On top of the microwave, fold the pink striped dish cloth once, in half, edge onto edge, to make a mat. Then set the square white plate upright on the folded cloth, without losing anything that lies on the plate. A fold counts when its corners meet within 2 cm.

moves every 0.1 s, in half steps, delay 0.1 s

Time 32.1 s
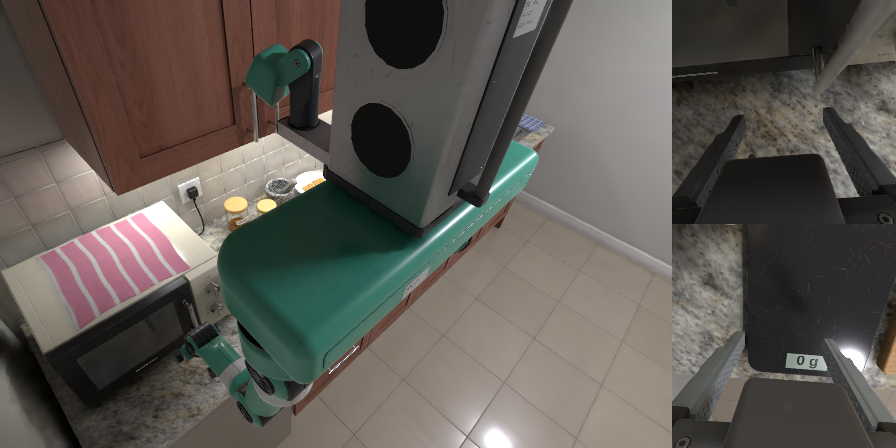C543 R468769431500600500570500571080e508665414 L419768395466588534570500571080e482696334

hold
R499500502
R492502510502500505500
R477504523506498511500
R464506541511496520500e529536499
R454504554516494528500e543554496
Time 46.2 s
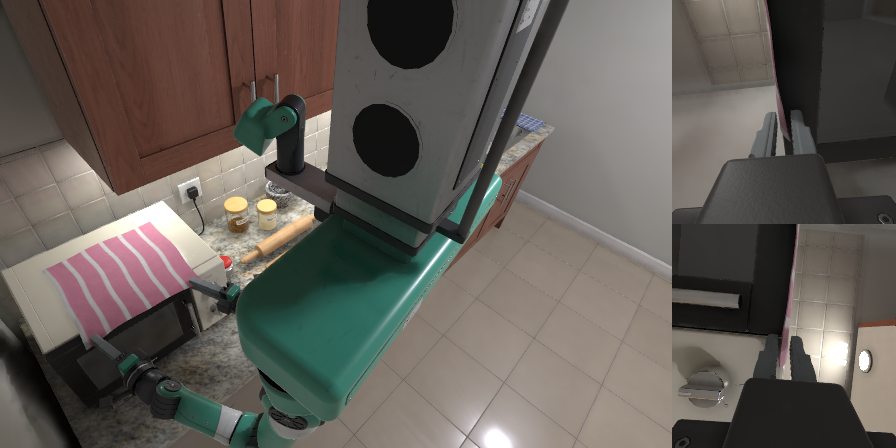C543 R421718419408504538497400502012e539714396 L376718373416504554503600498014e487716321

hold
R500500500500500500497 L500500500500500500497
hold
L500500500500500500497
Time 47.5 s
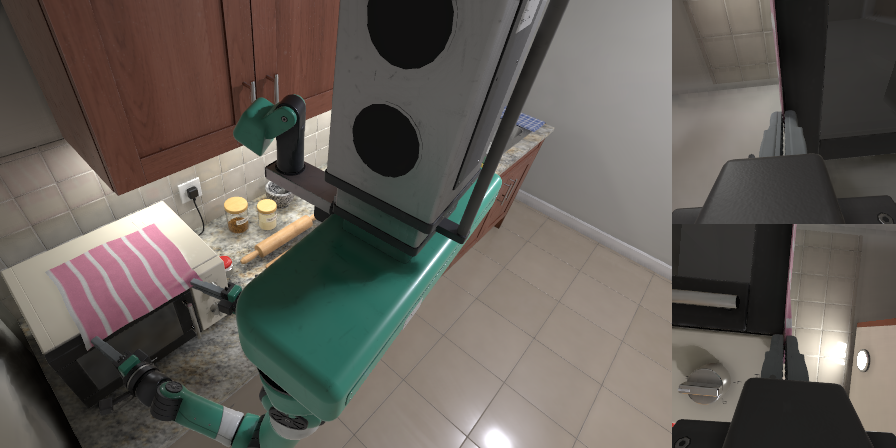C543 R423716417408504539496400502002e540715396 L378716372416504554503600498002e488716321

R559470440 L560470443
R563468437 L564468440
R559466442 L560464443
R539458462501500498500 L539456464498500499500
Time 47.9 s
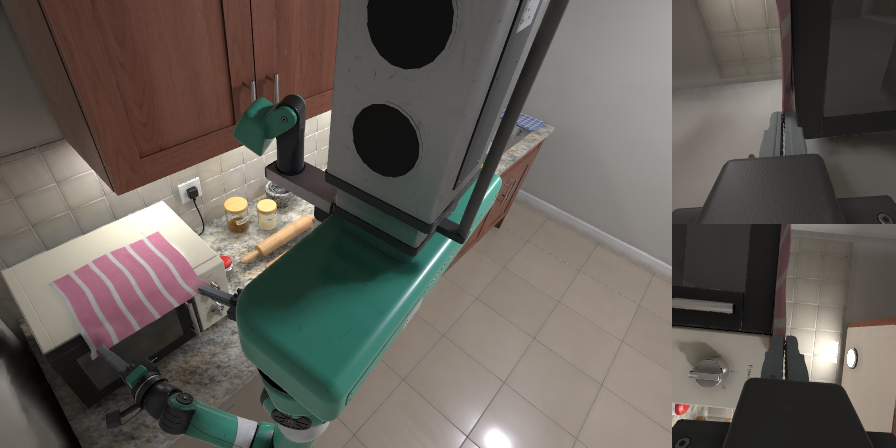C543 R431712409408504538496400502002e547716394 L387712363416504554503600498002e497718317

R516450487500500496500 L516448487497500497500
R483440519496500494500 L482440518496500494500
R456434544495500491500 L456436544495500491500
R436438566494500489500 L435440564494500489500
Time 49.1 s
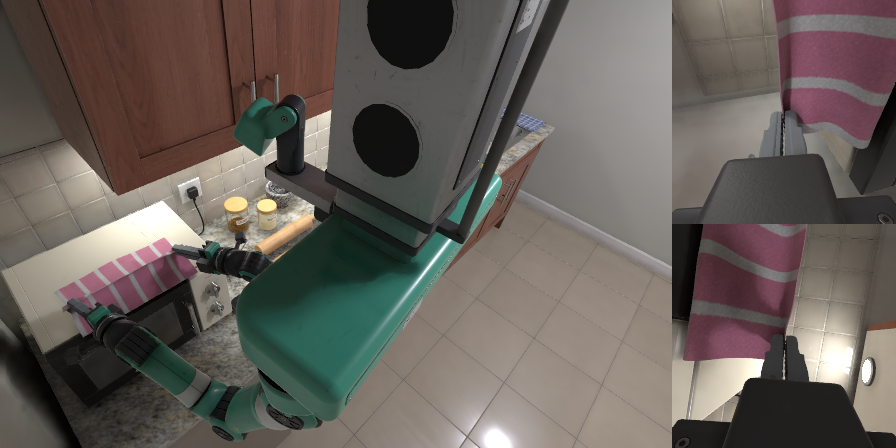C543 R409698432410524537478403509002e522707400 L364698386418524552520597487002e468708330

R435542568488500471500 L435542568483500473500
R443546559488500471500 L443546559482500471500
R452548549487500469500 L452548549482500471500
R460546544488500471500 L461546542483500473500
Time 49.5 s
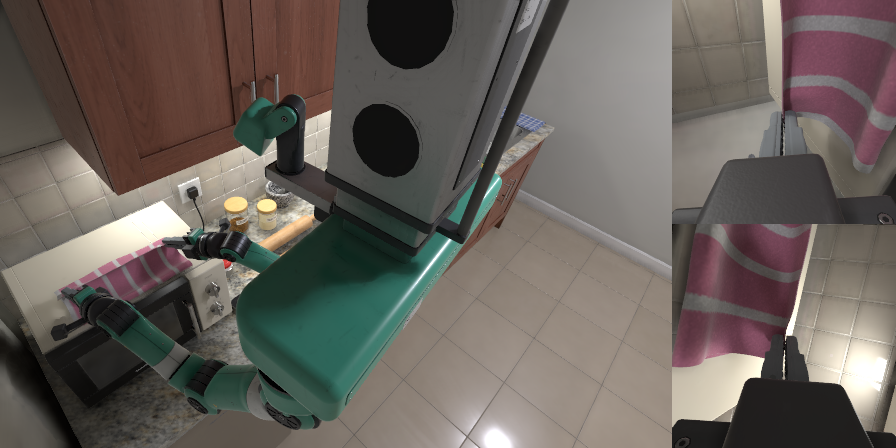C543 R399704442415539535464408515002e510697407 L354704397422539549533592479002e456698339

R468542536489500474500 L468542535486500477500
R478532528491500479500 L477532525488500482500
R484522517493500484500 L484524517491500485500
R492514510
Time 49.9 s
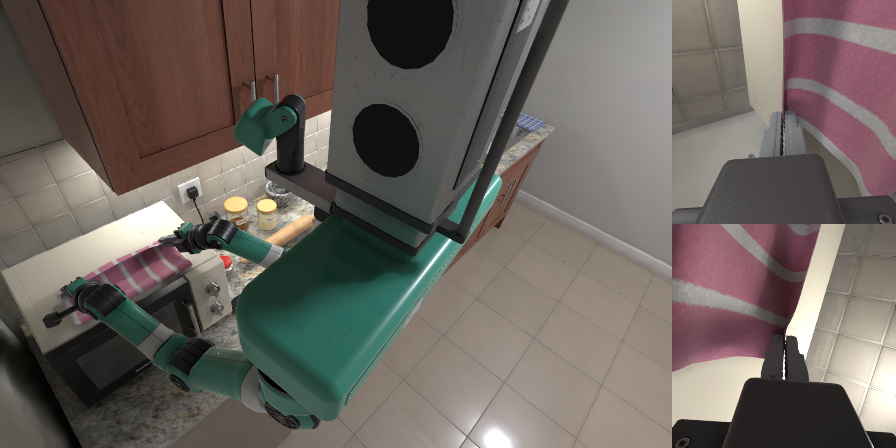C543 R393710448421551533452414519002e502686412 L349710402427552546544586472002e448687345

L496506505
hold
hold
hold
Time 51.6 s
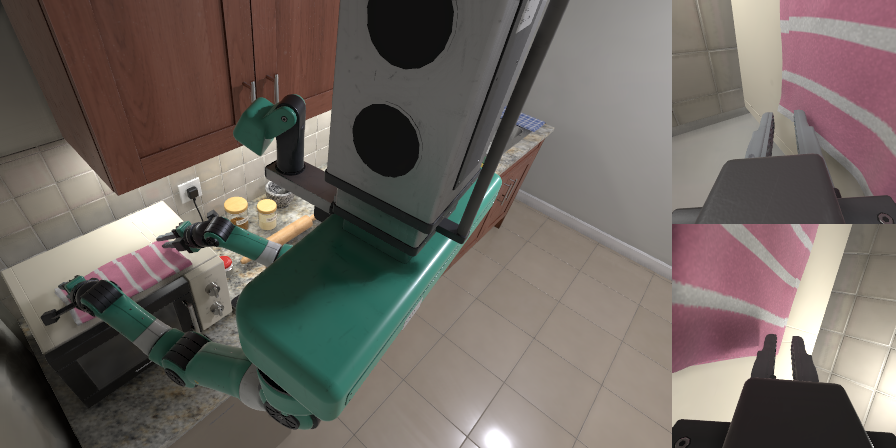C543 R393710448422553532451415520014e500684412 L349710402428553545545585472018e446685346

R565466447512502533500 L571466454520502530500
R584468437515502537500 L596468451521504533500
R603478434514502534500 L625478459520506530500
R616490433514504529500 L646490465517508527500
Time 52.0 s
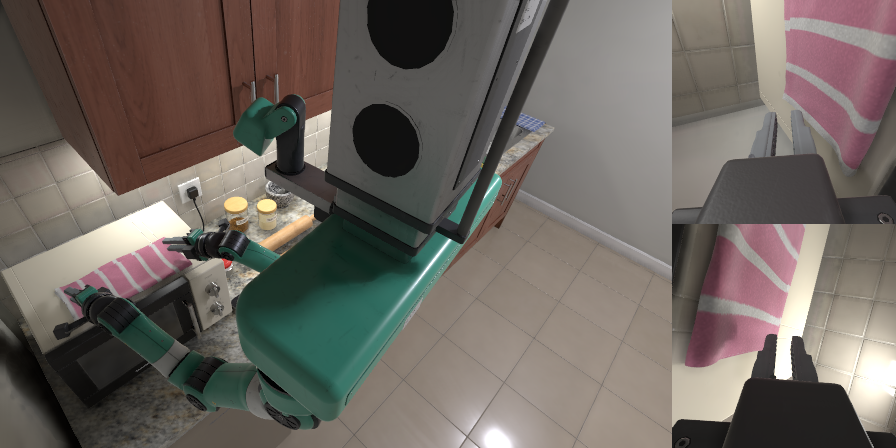C543 R401706441415539535464408515014e511698407 L357706396422539550533592479014e457699339

R626500437511504526500 L665500477516508524500
R633510440510506524500 L674510483515510521500
R635514441511506522500 L680516488514510519500
R634520443509506521500 L680520490513512516500
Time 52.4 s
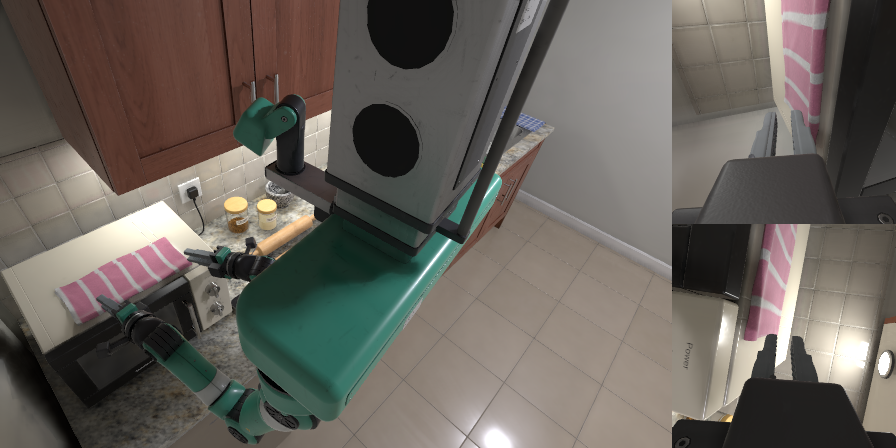C543 R419705431411525539478403510014e531711400 L380705391420524555520597486014e479713329

R626534451508506516500 L673534496512512514500
R616554459 L663552503509512510500
R601580470502504505500 L651580512502512505500
R588604480499504497500 L638602522498512499500
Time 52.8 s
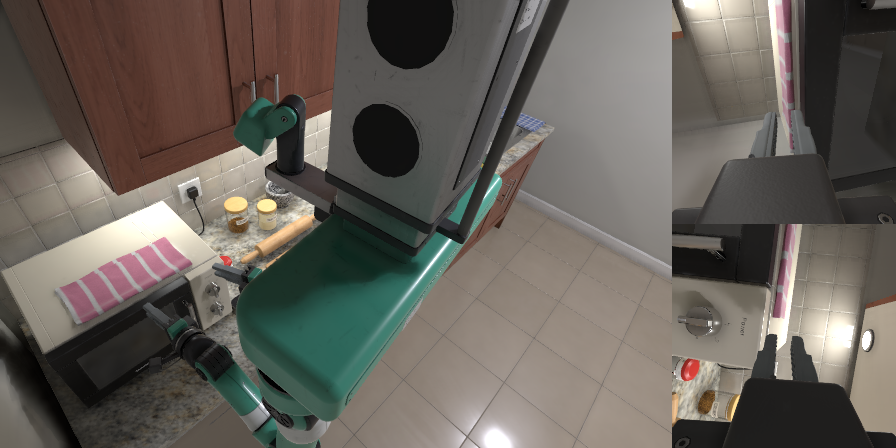C543 R439710423411515543487401506014e553717396 L407710390422515560512599491014e501718317

R577622491496504494500 L629622529493512495500
R571634497494504489500 L624634536492512492500
R569640500494504489500 L621640537491512490500
R567642500493504486500 L618640538491512490500
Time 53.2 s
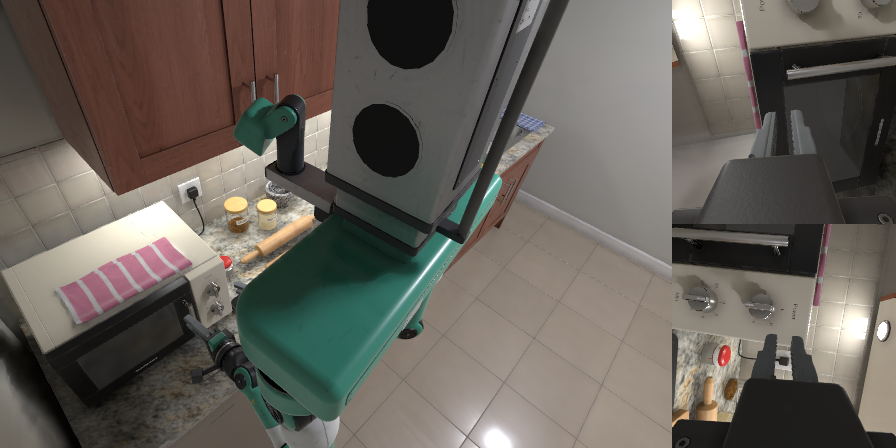C543 R452726421412517545485401508014e567717397 L427727394425518564513598488014e510716305

R563634500493504486500 L609630534491510490500
R556618500494504489500 L596616529493508491500
R543592500495504491500 L575590522494506493500
R532566500496502494500 L554564516496506494500
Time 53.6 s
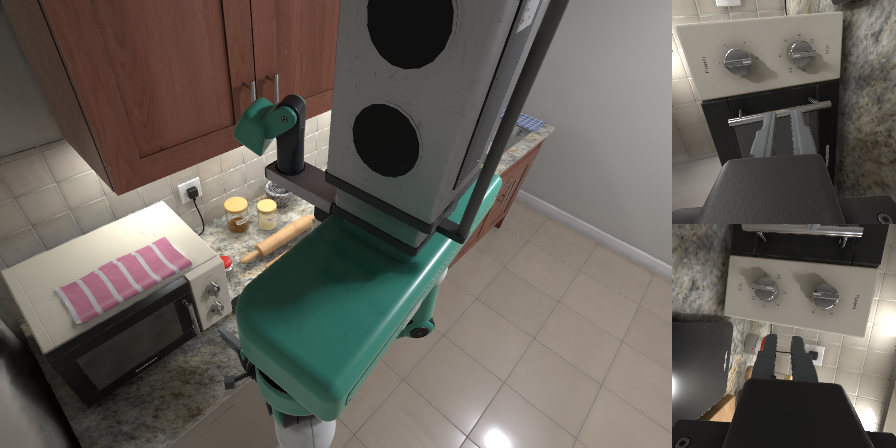C543 R461747421414524546479403511014e573717397 L444747399429524566517597483014e506716302

R518540499498502495500 L531538509
hold
hold
L502502501
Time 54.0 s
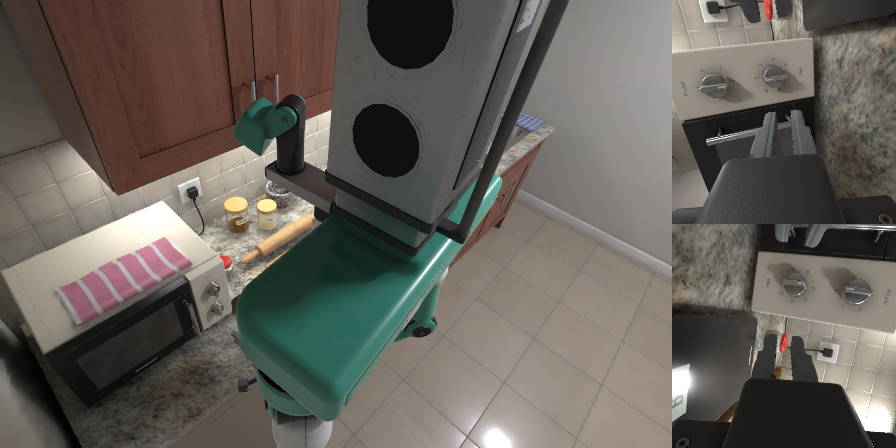C543 R465755421416527547476404513014e574717398 L450755401431527568519596481014e504716303

hold
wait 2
B500498500
B499494500
B497489500
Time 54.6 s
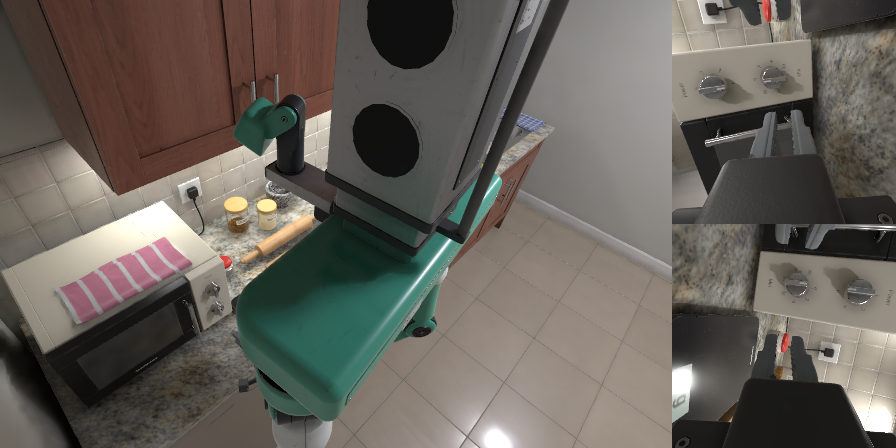C543 R466755421416527547476404513014e574717398 L451755401432527568519596481014e504716304

B496483500
R502500501 B495479501
B495474501
B494470501
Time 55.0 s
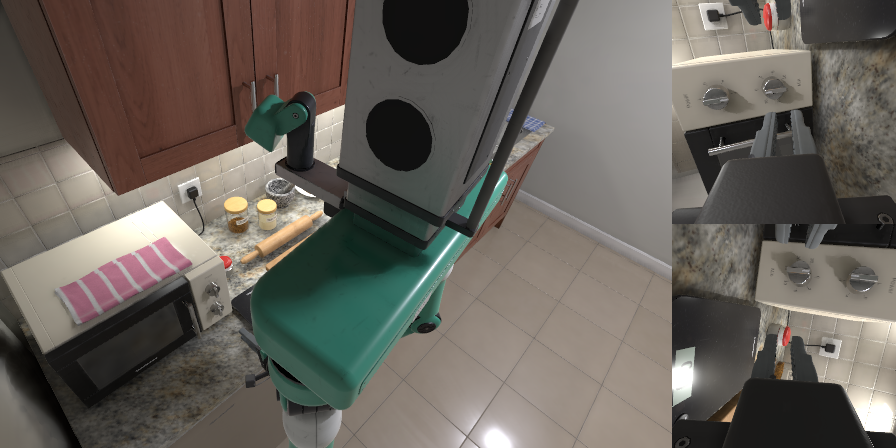C543 R471755426416527547476404513014e581717404 L456755406432527568519596481014e510716309

B493465500
B491461501
B490456501
B490452501
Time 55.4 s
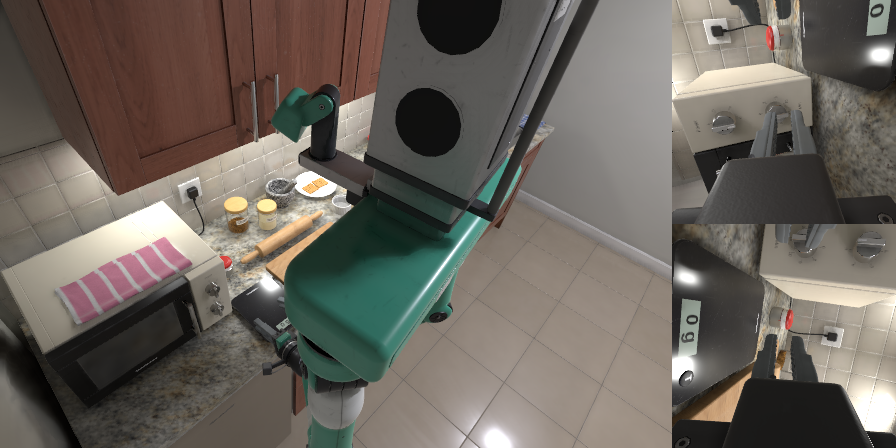C543 R482755435416527546476404513014e592717414 L467755415432527568519596481014e522716319

B489449501
B488445501
B488442502
B487438502
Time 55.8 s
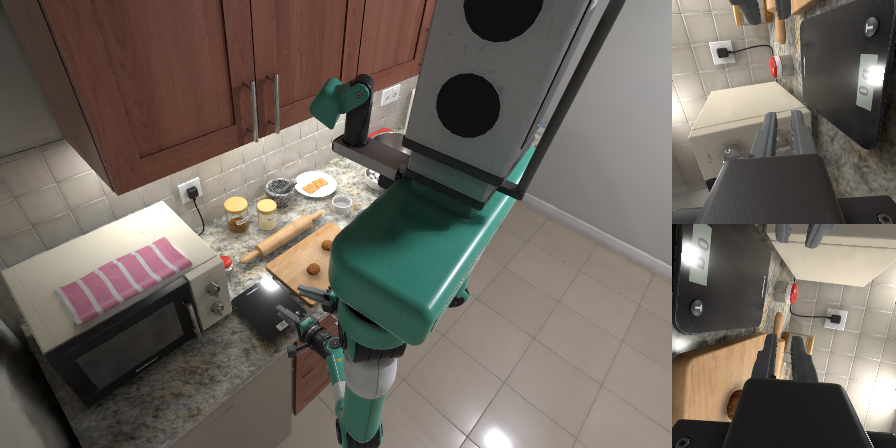C543 R495755447416527546476404513014e604717425 L481755427431527567519596481014e534716330

B486435502
B485432501
B485430501
B485428502
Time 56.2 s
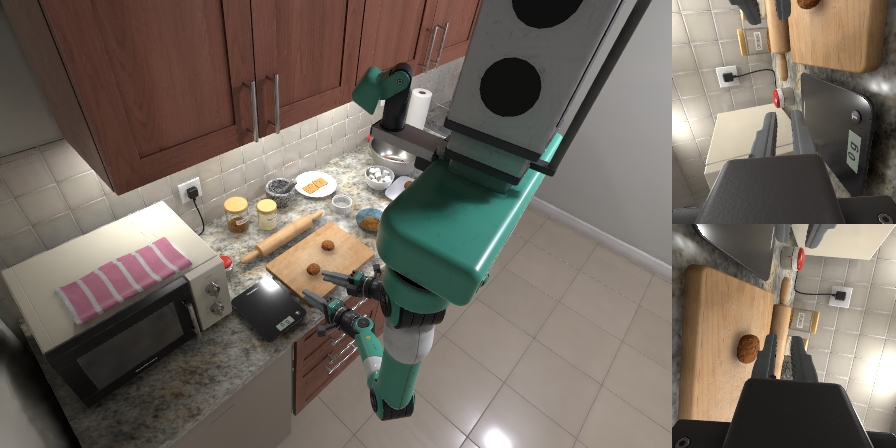C543 R518755467415527546476404513014e629717447 L503755446431527567520596481014e560716352

B484426502
B484424502
B484422502
B483421502
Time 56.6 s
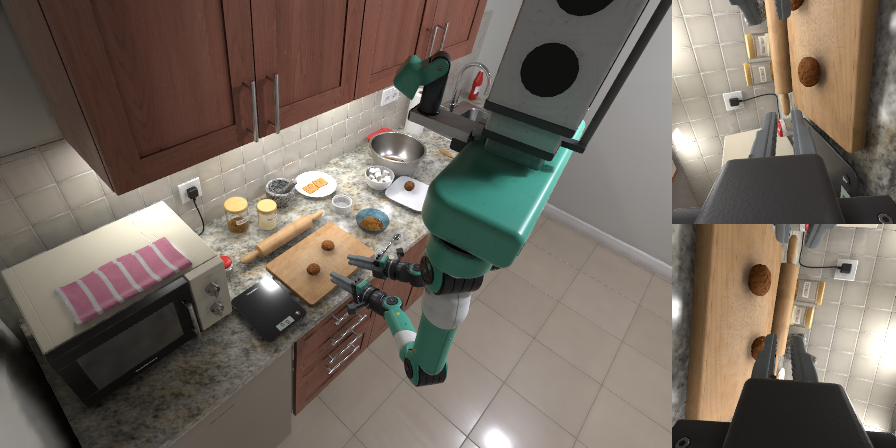C543 R537755484415527545476404513014e646717462 L523755464431528567520596481014e577716367

B483420502
B483420502
B483419502
B483420502
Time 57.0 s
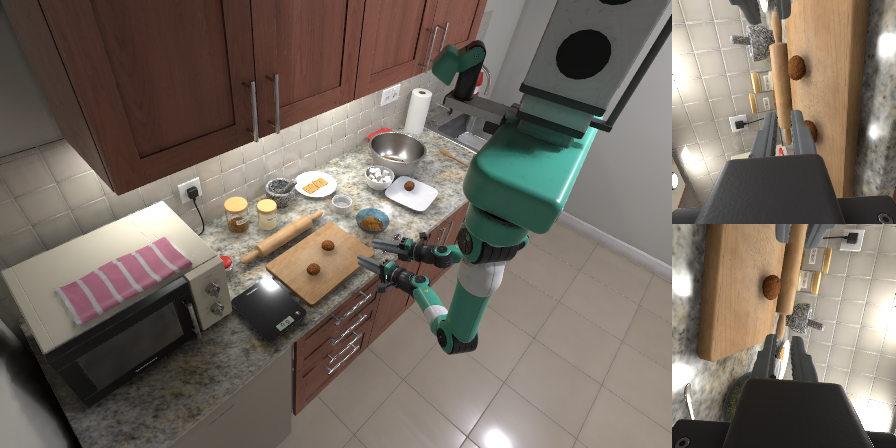C543 R561755505415527545476404513014e670717484 L546755485430528566520596481014e601716388

B483420502
B483421502
B483421501
B483422501
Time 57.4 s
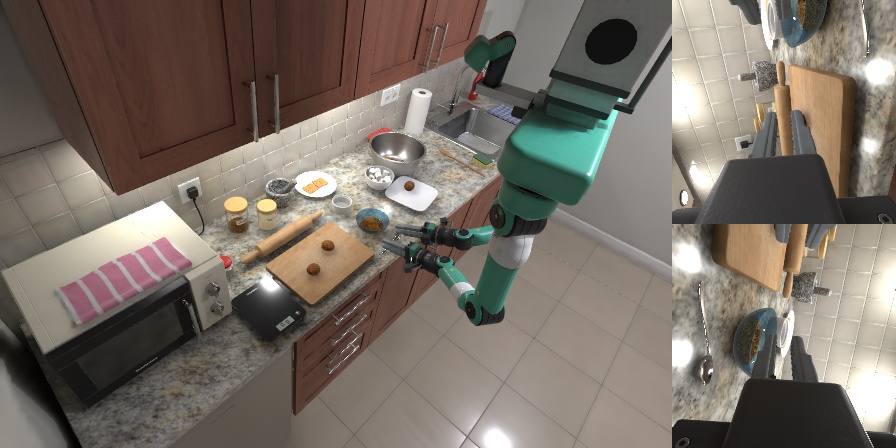C543 R588755530415527544476404512014e700717512 L573755509430527566520596481014e632716416

B484424502
B484426502
B485428502
B485430502
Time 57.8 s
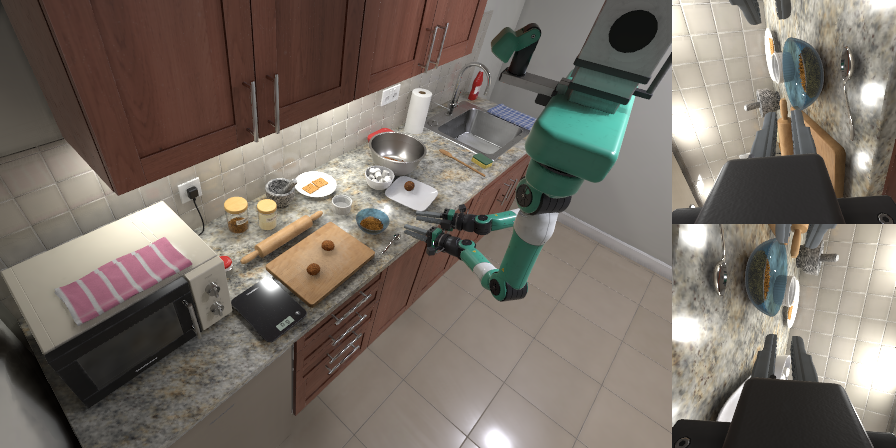C543 R610755550414527544476404512014e722717533 L596755530430527566520596481014e654716436

B486433502
B486436501
B487439501
B487442501
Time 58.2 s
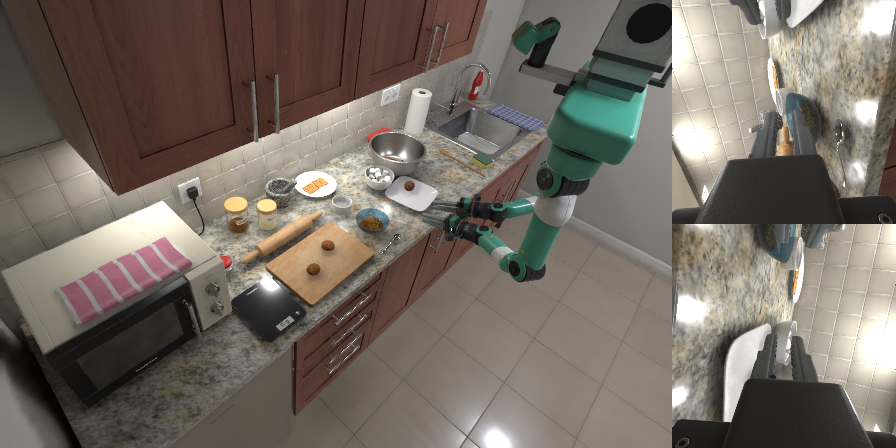C543 R630755569414527544476404512014e741717551 L616755548429527565520596481014e674716454

B488446502
B489449501
B490453501
B491457501
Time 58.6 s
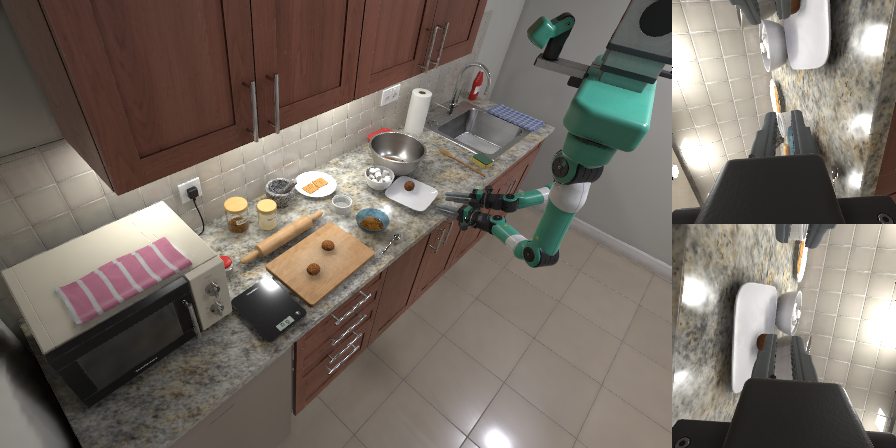C543 R644755581414527543475404512014e753717562 L630755561429528565520596481014e686716465

B492462501
B493466501
B494471501
B495475501
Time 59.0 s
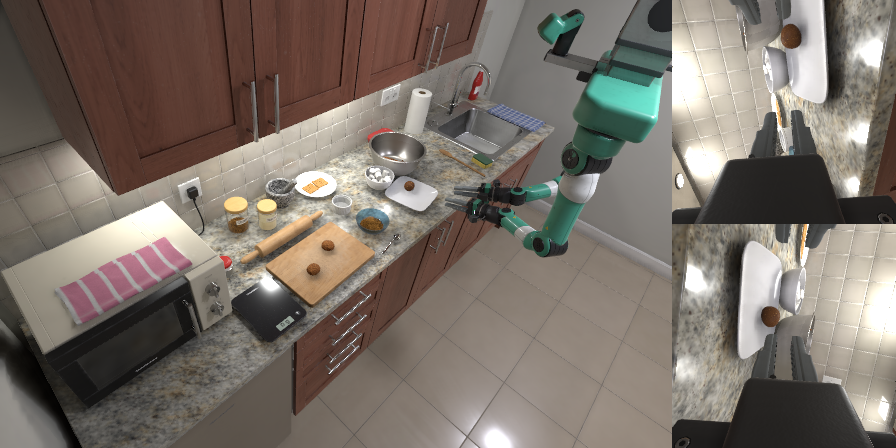C543 R656755594414527543475404512014e767717576 L642755573429527565520596481014e700716478

B496480500
B496485500
B497490500
B499495500
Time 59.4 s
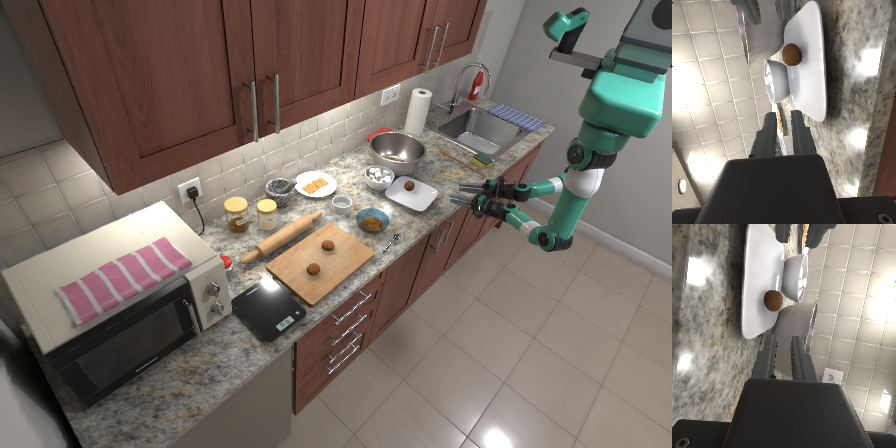C543 R662755599414527543475404512014e771717580 L648755578429527565520596481014e705716482

hold
hold
hold
hold
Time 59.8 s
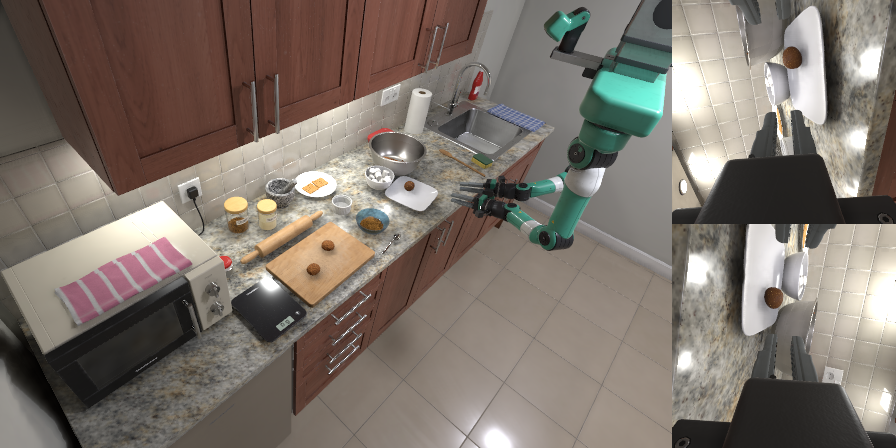C543 R662755599414527543475404512014e772717581 L648755579429527565520596481014e705716483

hold
R495508502 L495508502
R487520505499500497500 L487520505499500497500
R474540511498500495500 L474540511495500496500
R461556516495500491500 L461556516494500493500
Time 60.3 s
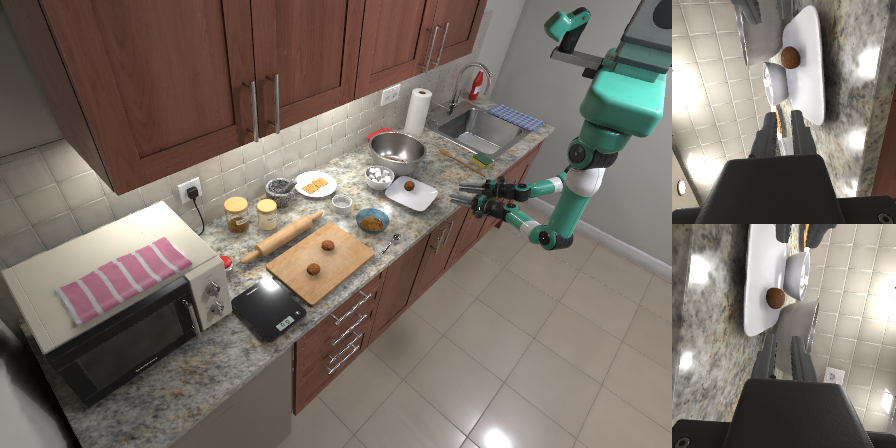C543 R662757600414528543475404512014e771717580 L648757579429528565521596481014e706717484

R452570521496500490500 L453570520492500492500
R447578524494500489500 L448578522491500490500
R447580524494498489500 L448582522491500490500
R450578521494498489500 L449580520491498490500
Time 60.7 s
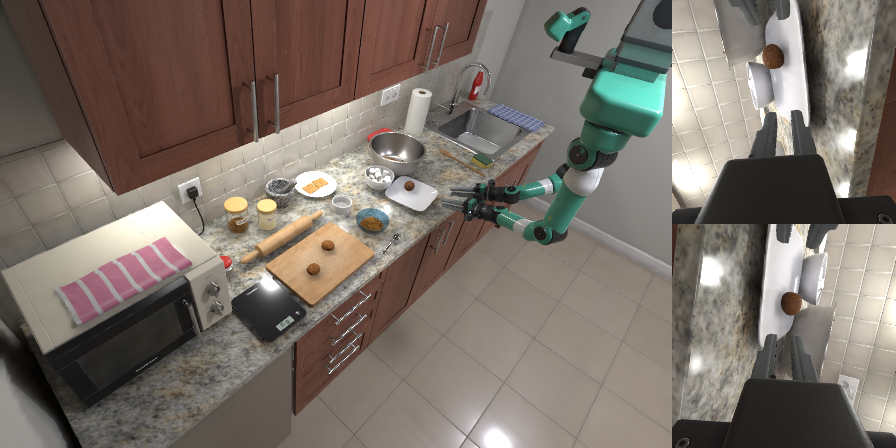C543 R654767603415533542471406514014e762718579 L641767582430533564524594478014e704717492

R458566517494498489500 L459566516493498491500
R469550511 L469550511494500493500
R482532508 L482532506
L490518502497500497500
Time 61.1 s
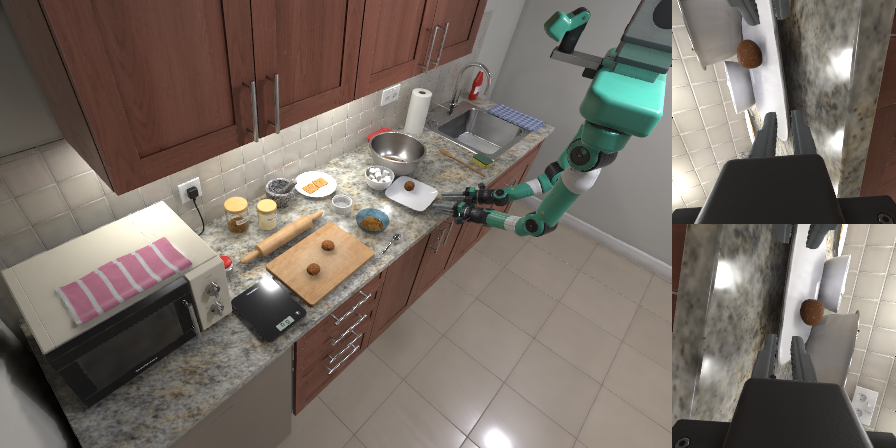C543 R648777605417538541466407517014e750717579 L634777585431538562528593475014e700717502

R497508501499500497500
hold
hold
hold
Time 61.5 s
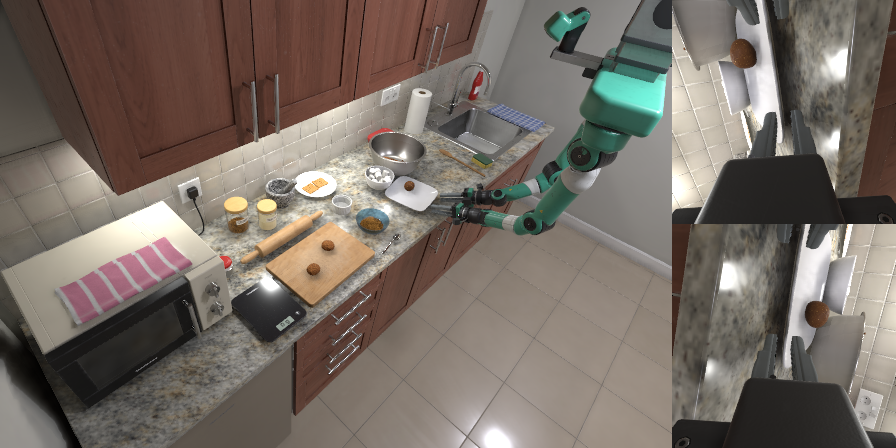C543 R647778606417539540465408517014e747717579 L634778585432539562529592474014e699717504

hold
R496502505 L494500504
R490504509 L488502508
R479506515 L479506513
R473508519500502500500 L473508519
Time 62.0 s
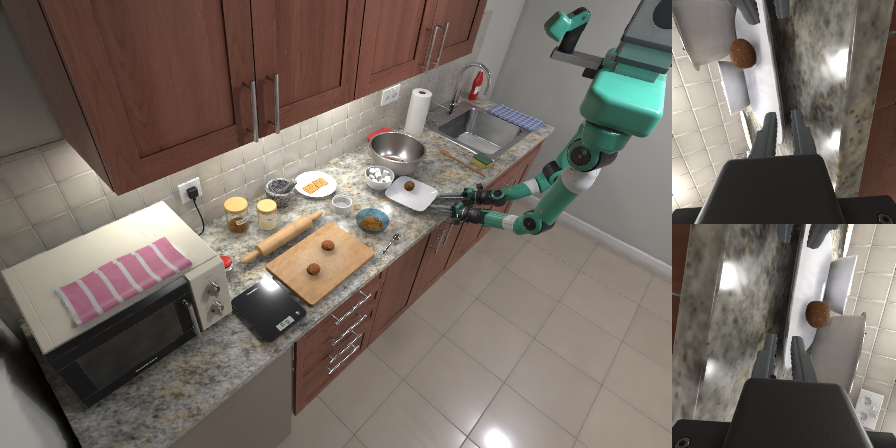C543 R647778606417539540465408517014e746717579 L633778585432539562529592474014e698717504

R470508520 L470508520
R470506520 L470506520
R475504518 L473504517
R479504515 L477504514
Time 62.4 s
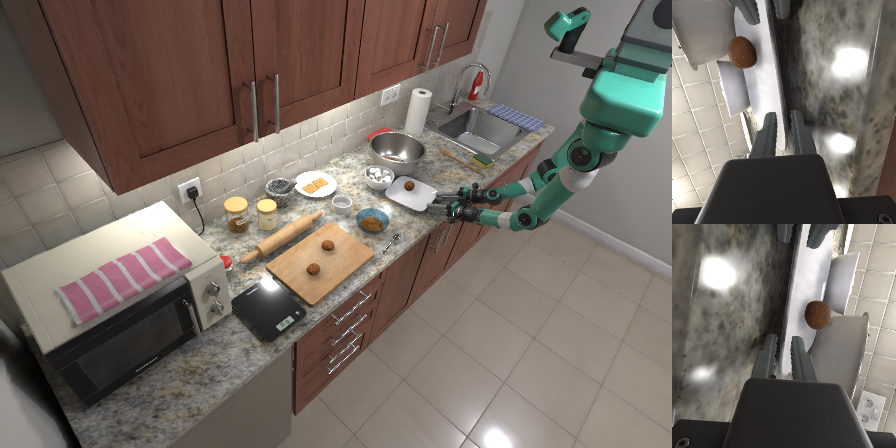C543 R642779609418539541465408517014e738715580 L628779588432539562529592474014e694716511

R485504509 L485504511
R491504505
L497504503
hold
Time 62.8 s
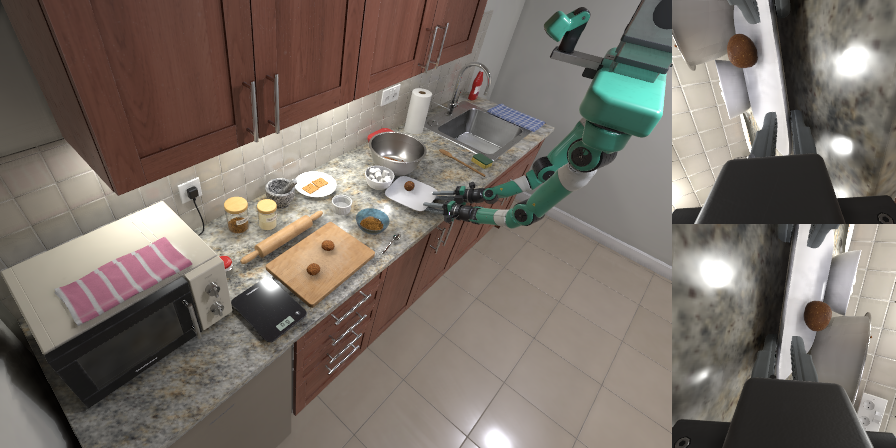C543 R640780611418539541465408517014e735714581 L626780590432539562529592474014e692715513

hold
hold
hold
R499500502500500500486 L498502499500500500487
hold
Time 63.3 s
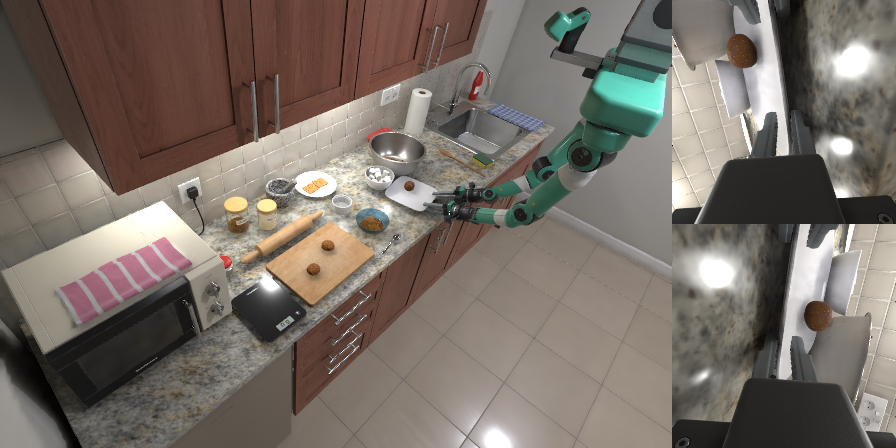C543 R640780611418539541465408517014e735714581 L626780590432539562529592474013e692715513

hold
hold
hold
hold
